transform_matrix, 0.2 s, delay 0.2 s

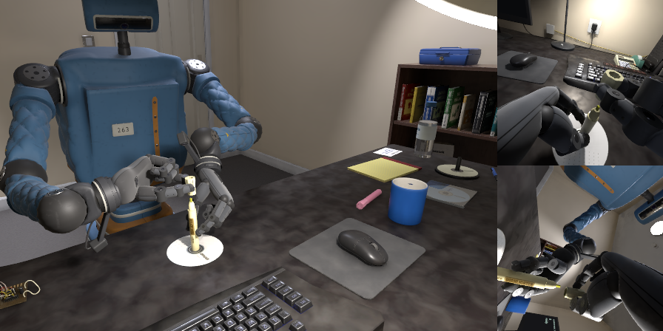R 675 -96 155, 54 84 -8, -79 54 31, 5, tips 17 30 124, 25 58 125, 6 45 63, -13 42 57. L 677 -80 47, 16 -69 -70, -91 -38 16, 4, tips 15 -31 123, 24 -58 125, 6 -44 68, -13 -42 60. Camera 1236 -378 407, -74 58 -33, 62 79 -1
right matrix: -0.301 -0.786 0.540 0.675 0.100 0.537 0.837 -0.096 -0.948 0.306 -0.083 0.155; gripper: 0.005; thumb: 0.017 0.030 0.124; index: 0.025 0.058 0.125; middle: 0.006 0.045 0.063; ring: -0.013 0.042 0.057
left matrix: 0.380 -0.910 0.165 0.677 -0.611 -0.381 -0.694 -0.080 0.694 0.163 -0.701 0.047; gripper: 0.004; thumb: 0.015 -0.031 0.123; index: 0.024 -0.058 0.125; middle: 0.006 -0.044 0.068; ring: -0.013 -0.042 0.060

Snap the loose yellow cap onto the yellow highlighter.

right matrix: -0.322 -0.774 0.545 0.675 0.068 0.555 0.829 -0.096 -0.944 0.304 -0.126 0.149; gripper: 0.000; thumb: 0.018 0.041 0.121; index: 0.024 0.050 0.122; middle: 0.006 0.045 0.064; ring: -0.013 0.041 0.057
left matrix: 0.380 -0.910 0.165 0.678 -0.611 -0.381 -0.693 -0.080 0.694 0.163 -0.701 0.046; gripper: 0.000; thumb: 0.017 -0.035 0.122; index: 0.024 -0.053 0.124; middle: 0.006 -0.044 0.067; ring: -0.013 -0.042 0.059
